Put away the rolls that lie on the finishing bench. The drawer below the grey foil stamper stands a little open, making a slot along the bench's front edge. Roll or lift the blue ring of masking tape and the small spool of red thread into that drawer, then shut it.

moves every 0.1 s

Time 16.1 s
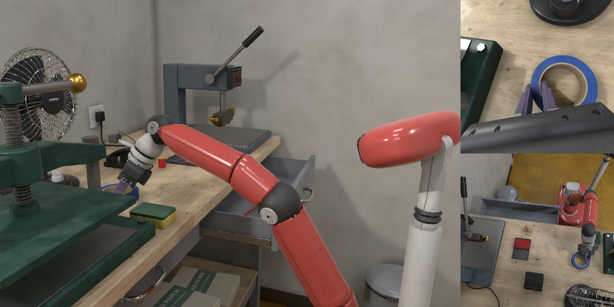C516 R421608495443582497494500600018e527593460

R506493501
R511485501
R514479501
R516477501
R515478501
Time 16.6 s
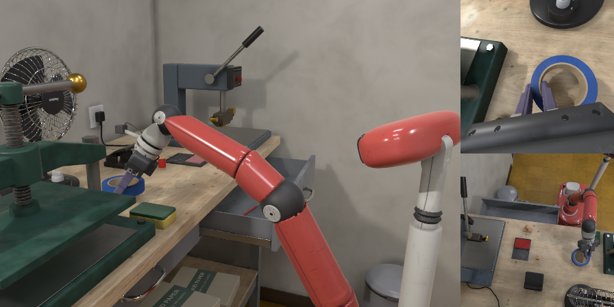C516 R426600495442582497494500600018e529592461

R511482501
R507489501
R503495501
R502497500
hold
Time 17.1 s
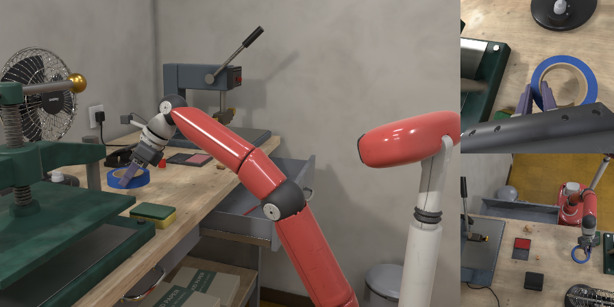C516 R429595495443582497494500600018e529592462

hold
R507498504500501500500
R514496509500502500500
R526492515500503500500
R536491520500504500500
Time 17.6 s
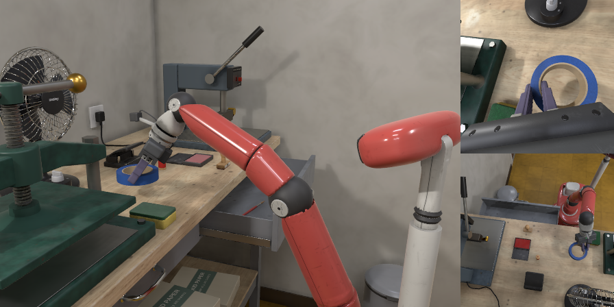C516 R437594499443582499497500600018e533590462

R545488524500506500500
R550487527500507500500
R552488528500507500500
R551491529500508500500
R550492531500508499500
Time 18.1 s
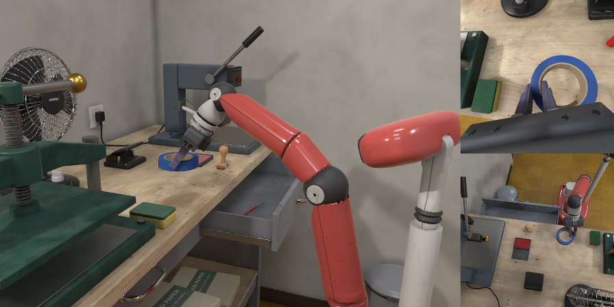C516 R462588514442581506510500599018e553584463

R548492533500508499500
R547493535501509500500
R547494537501510500500
R545494538500510500500
R543495539500510500500
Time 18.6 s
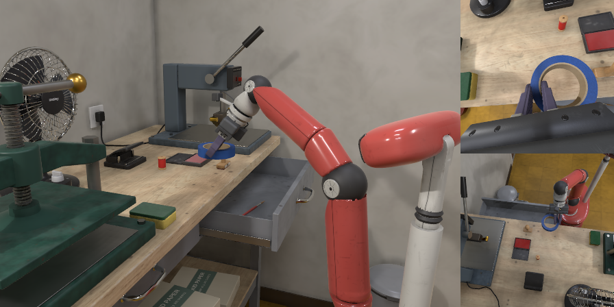C516 R484585531444582514525500597018e564583465

R543497540500510500500
R543499540500510500500
R542501542500510499500
R541501543501510500500
R539504543501510500500
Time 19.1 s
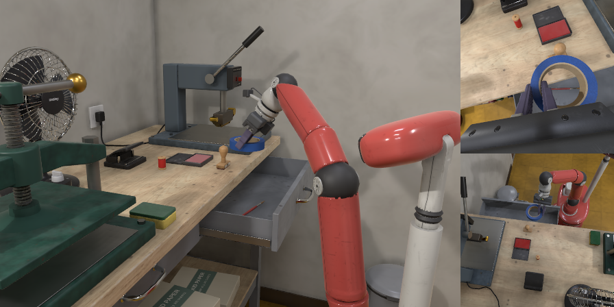C516 R508585555448582525544500590018e560584469

R538506543500510500500e479506519
R536509545500510500500e477509526
R534511546501509500500
R533513547501508500500
R530515547500507500500
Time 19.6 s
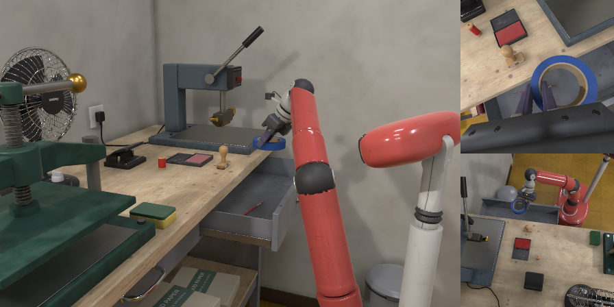C516 R526591579453582533558500582018e551588483

R528520548500507500500
R526522547501506500500
R525523546501506500500
R524523547501506500500
R522524546500506500500
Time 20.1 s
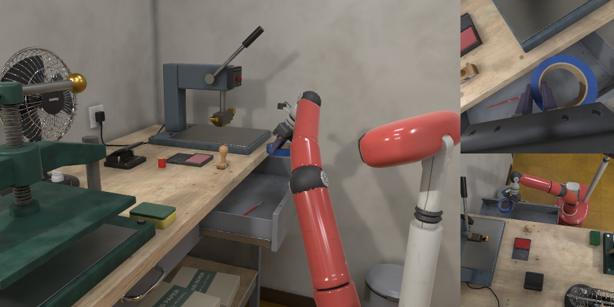C516 R539604605457582538566500575018e552598505

R520525543500506500500
R513530536501504500500
R504534528501502500500
R496538519
R492540512e479504499
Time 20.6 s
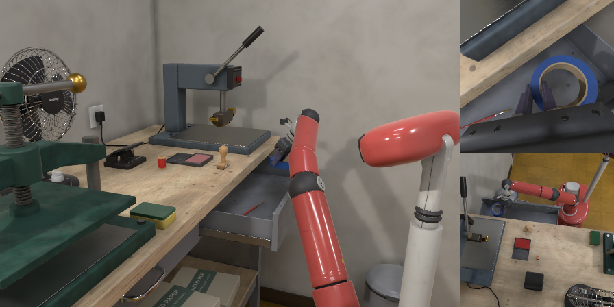C516 R542622621458582540570501572018e553607518

R491538506e478502495
R491535504
R492532503
R493530503
R494524502
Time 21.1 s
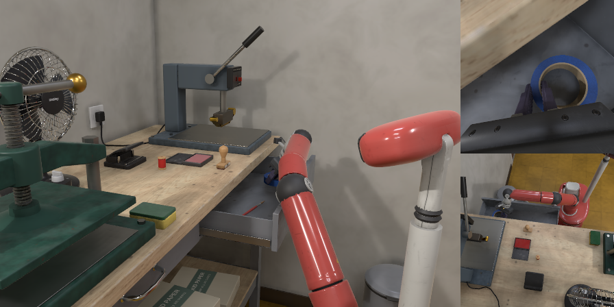C516 R538641624459582540570500572018e544608516

R496517501
R497511500
R497509499500500500528
R497505499
hold
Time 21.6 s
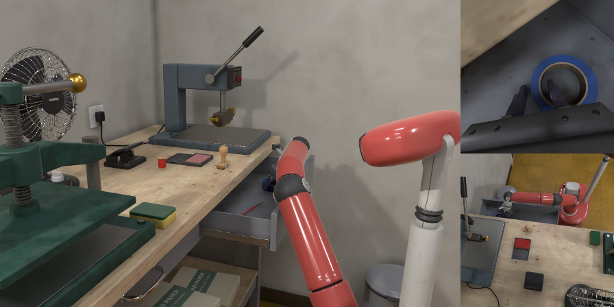C516 R536646624459582540570500571040e542608516

hold
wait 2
R501493498
R504485497
R509473497
R513464497
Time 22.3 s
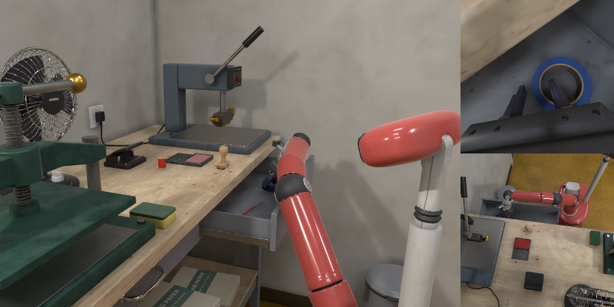C516 R537641623459582540570500572046e544607516

R514456496
R512452494
R504450487
R493452479500499500500
R479457471501498500500
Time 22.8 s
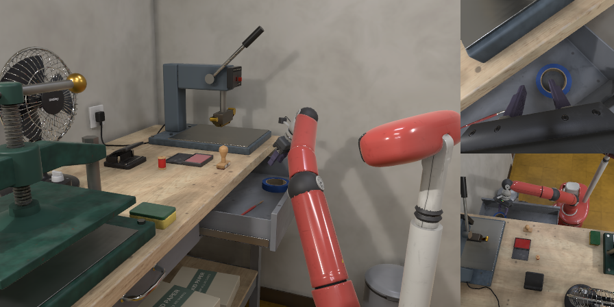C516 R541616618459582540570500572046e553606517

R471463467501497501500e489487480
R467466464501497501500
R467468465501497501500
R466467465501497501500
R467468466501497501500
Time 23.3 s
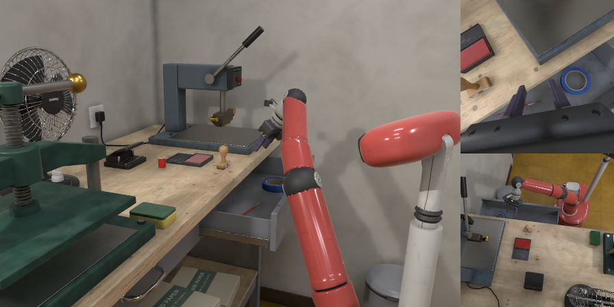C516 R525600602456581539566500575046e547598505

R466467466501497502500
R466467465501496502500
R464469466501496502500
R460474468501496502500
R455480469502495503500
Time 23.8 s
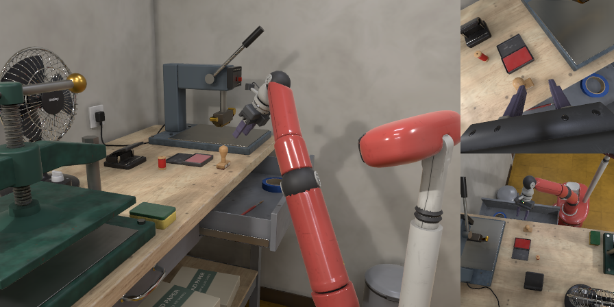C516 R504582583451578538561500579046e545596499

R452487470502495503500
R449492471502495503500
R448496474502495503500
R448502476502495504500
R449508479502495504500e479500477
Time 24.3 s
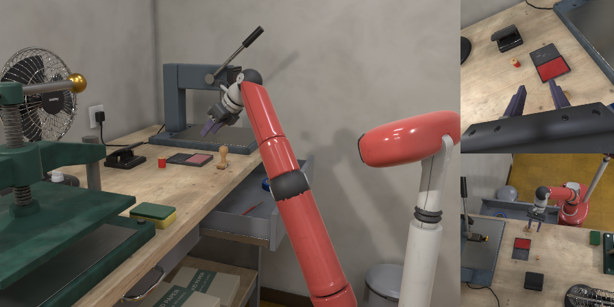C516 R477580569444574536554500584046e536595490

R450514483502496504500e479502478
R450519490502497504500e479504483
R454519500502498504500
R460515510502499503500
R472511513502500502500
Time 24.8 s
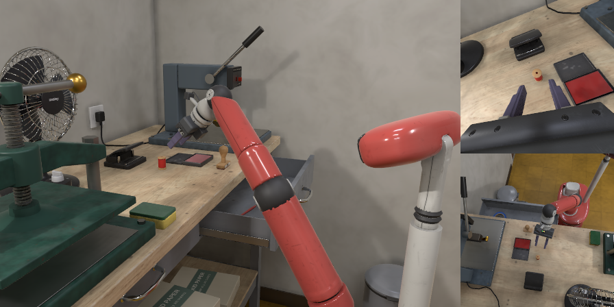C516 R452588566438570536550500587046e526599486

R484506510501500502500
R494501503
hold
hold
hold
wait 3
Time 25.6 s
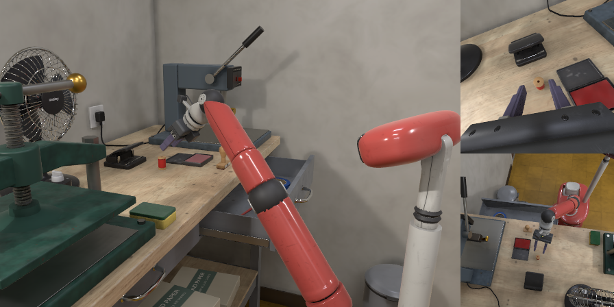C516 R447590569436568536550500587046e524601489

R502500499
hold
R501499499
hold
hold
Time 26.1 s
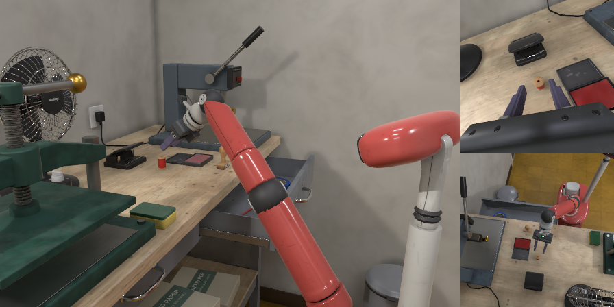C516 R447590569436568536550500587046e524601489

R499501500
R497504501
R494510503
R493514505
R492516506
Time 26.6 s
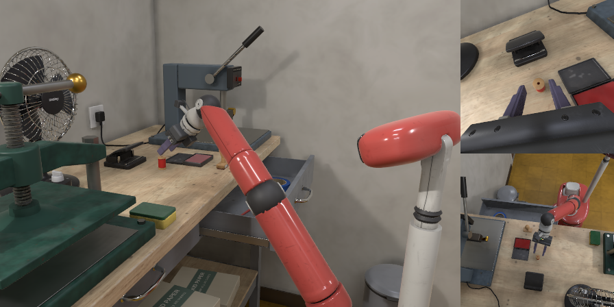C516 R444595570436568536550500587046e522602488

R491516506
R491515506
R491514505
R493511504
R495507503
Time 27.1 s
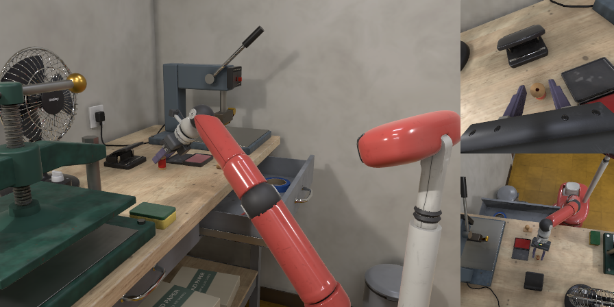C516 R440602573437568536550500587046e519604488

hold
R500500500
hold
R501500499500500500460
R501500500500500500460
R501499500500500500460
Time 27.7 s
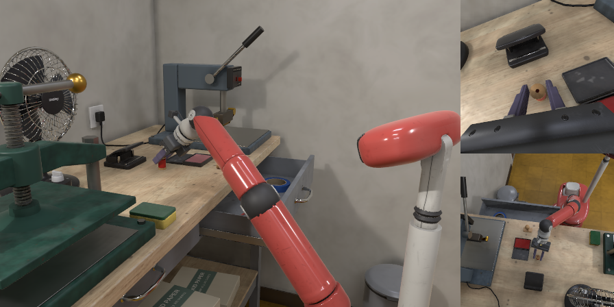C516 R439603573436568536550500587027e519604488

R501499500500500500473
hold
hold
R502498499
R503495498
R507489496
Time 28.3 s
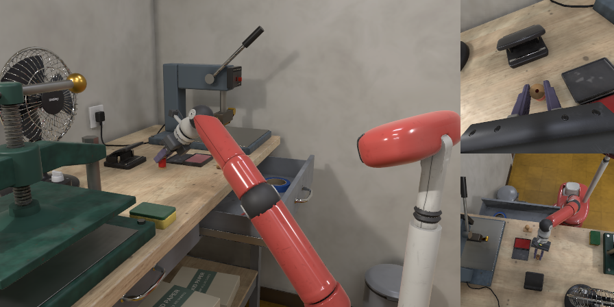C516 R440602573437568536550500587026e519604488

R511482494
R513477493
R513477493
R511481494
R508486495
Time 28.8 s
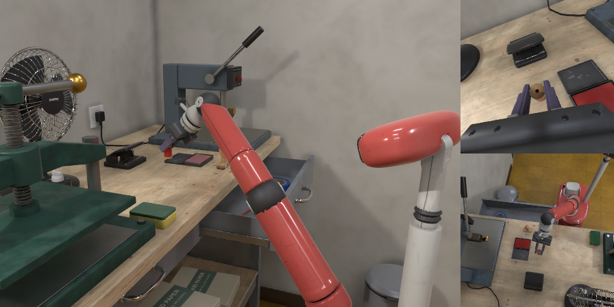C516 R445592570437568536550500587026e523603490

R505492497
hold
hold
hold
R506497498
R513495496
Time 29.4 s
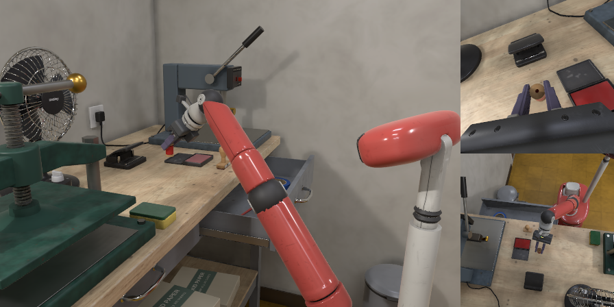C516 R447590569437568536550500587026e524602491

R526491493
R537488490
R547488488e524478469
R552490487e530478468
R555493488e536480471
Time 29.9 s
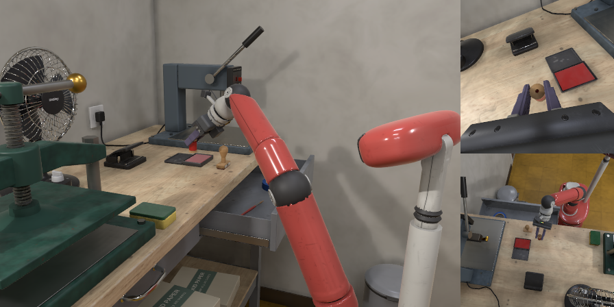C516 R469585564436568536549500587026e535591476

R557496491e541483476
R557501496500501500500e544485481
R556506502500502500500e544488486
R553512510500502499500
R550517518500503499500
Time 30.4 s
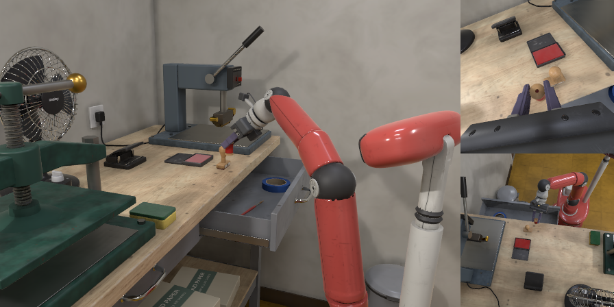C516 R498588565437568538551500586026e558584467

R546519524500504500500
R544519527500504500500
R542518528500503500500
R541519528500503499500
R543518528500503500500
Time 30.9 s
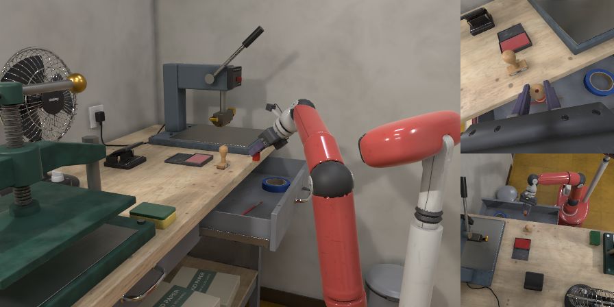C516 R521599579440568541557500582026e558584471

R542519529500503500500
R538524529500503500500
R528530527
R512534523500502500500
R496535519
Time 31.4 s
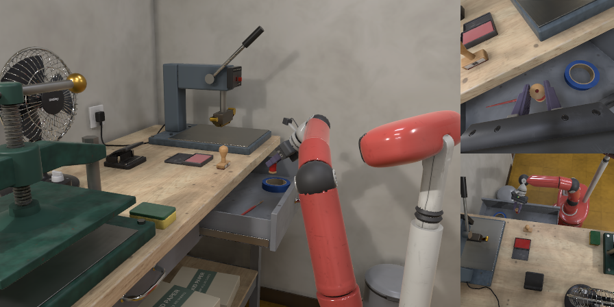C516 R534614594441568544560501580026e551588483

R486535514
R484534511e485507508
R484532509
R483530507
R483528505
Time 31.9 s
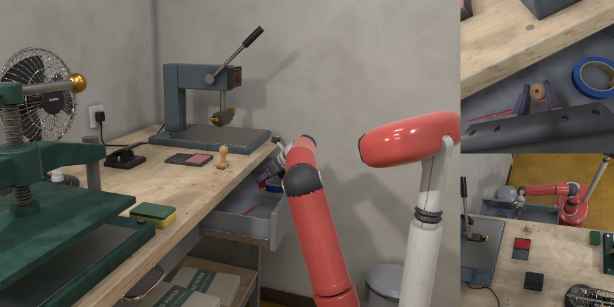C516 R525632599441568544560500580026e545591488

R484527504
R488521503
R493514502
R495509501
R495507501500500500520
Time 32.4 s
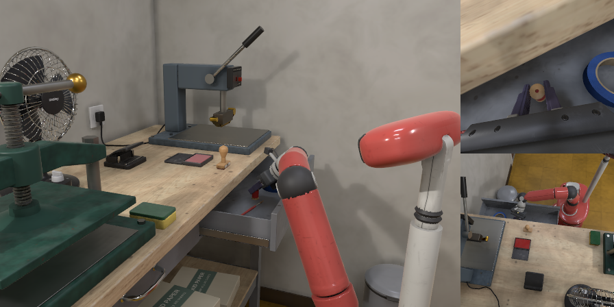C516 R520641601441568544560500580026e541593489

R497503501
hold
hold
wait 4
R500499498
hold
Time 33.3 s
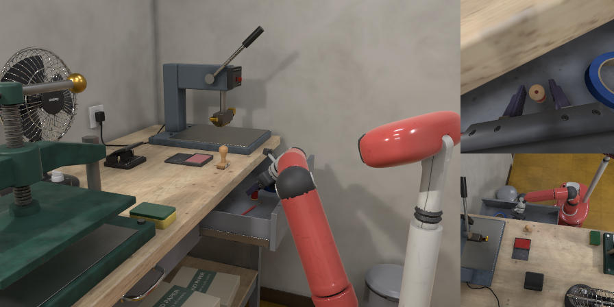C516 R519642602441568544560500580046e540594490

hold
hold
R503494498
R507487497
R513477495
R517469493
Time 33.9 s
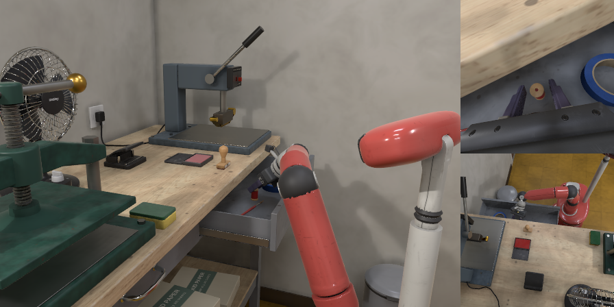C516 R522637601441568544560500580046e542592489

R521463491
R523459489500499500460e511494494
R528458488500499500460e512495496
R532461487500499499460
R541470483499499498471
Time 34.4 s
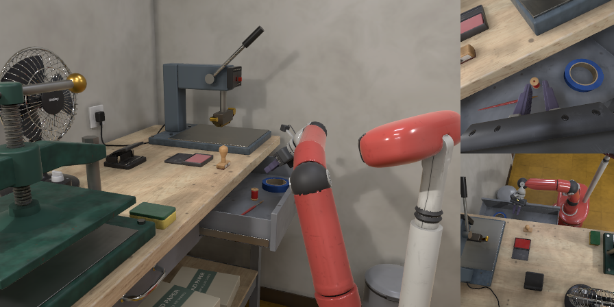C516 R533618596441568543560500580022e550589486

R548480478498498497500
R552488476497497496500
R553495476497497495500
R551504477497497495500
R549513477496496495500
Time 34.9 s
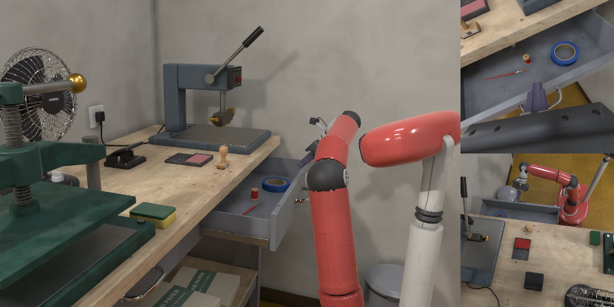C516 R562612584445575538556499583000e559587484

R546523479496496495500e507501504
R541529481497497496500e504501504
R532532485497498496500
R522533489498498497500
R507534496499499498500
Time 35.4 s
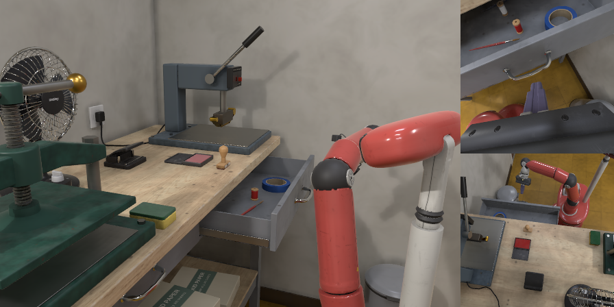C516 R581627575448580531551500586000e562587486

R495531501
R486522504
R484513504
R482505505
R479501507
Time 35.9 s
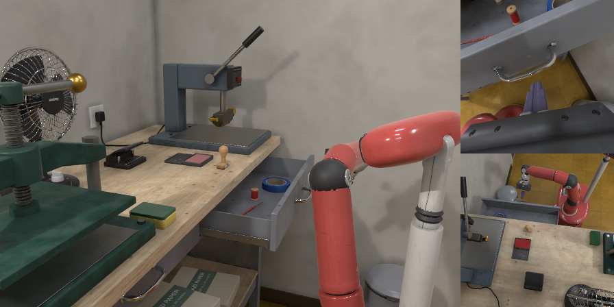C516 R575637577449580530551500586000e560587485

R472500510501501501500
R465500512501501502500
R456501516502501503500
R454501517502501503500
R455501517502502503500e484504503
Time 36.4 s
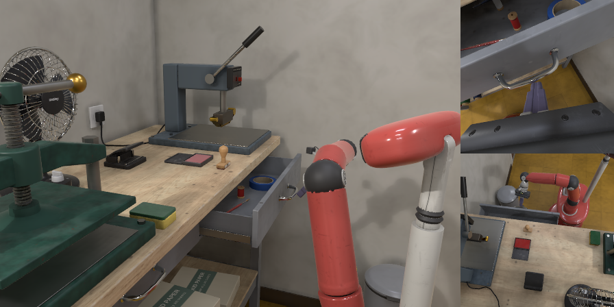C516 R558637583447578533553500585000e556587483

R455501517501502503500e482505505
R455501518502501503500
R455500518502501503500
R457500517502502503500
R460501516502502502500
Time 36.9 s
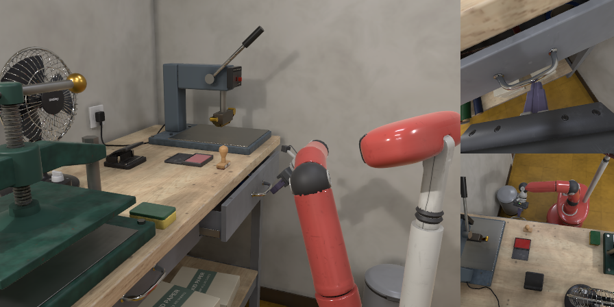C516 R538637591444575536555500584000e548590486

R467501513502501502500
R475501510501501502500
R482500507
R486499505501501501500
R488498504
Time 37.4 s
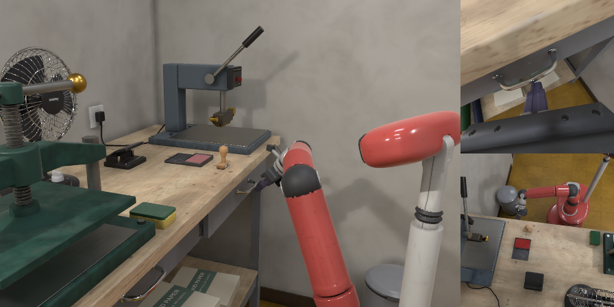C516 R523638597443573539557500582000e543592488

R490498504
hold
hold
hold
hold
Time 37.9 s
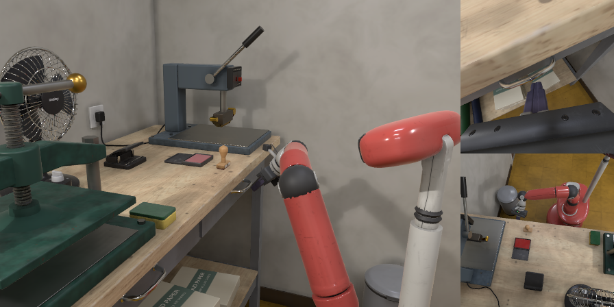C516 R521638598443572539557500582000e542592488

R500499499
hold
R501498498500500501540
R505495497500500501540
R511491494500500500540
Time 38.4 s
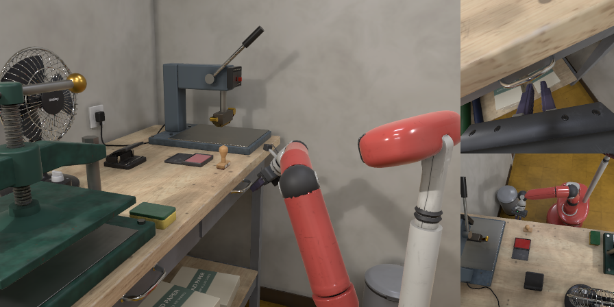C516 R521637597442572539557501582022e543592488

R519484489501500500540
R525479485501500500534e513492487
R529476483
R527477484
R521483488
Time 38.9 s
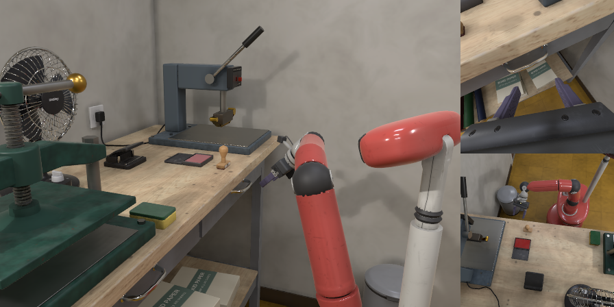C516 R534627591443571540557500582070e550588482

R512490493
R505496497
hold
hold
R500499499
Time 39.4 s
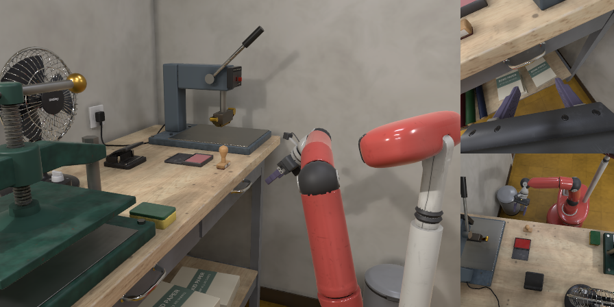C516 R537625589443572540557500582070e552587480

hold
hold
hold
hold
hold
